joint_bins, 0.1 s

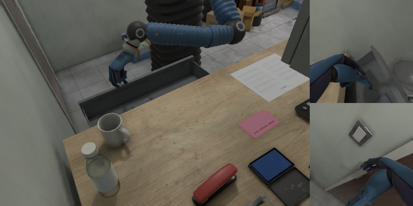R joints 101 16 -87 81 -115 82 -114, 844 87 516, 0 0 -100, 100 0 0, 116, tips 15 -27 139, 23 111 142, 6 111 142, -11 112 137. L joints 6 51 2 107 35 -69 26, 661 598 164, 8 2 -100, -97 -23 -9, 13, tips 17 -21 144, 15 -64 142, 6 -34 80, -9 -32 70. Torso joints 457. Camera 849 1356 777, -29 -65 -71, -87 48 -9

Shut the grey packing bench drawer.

128 128 128 128 128 128 128 255 128 128 128 128 128 128 128 128 128 128 128 128 131 120 123 133 107 122 142 27 128 128 128 128 128 128 128 128 128 128 128 128 128
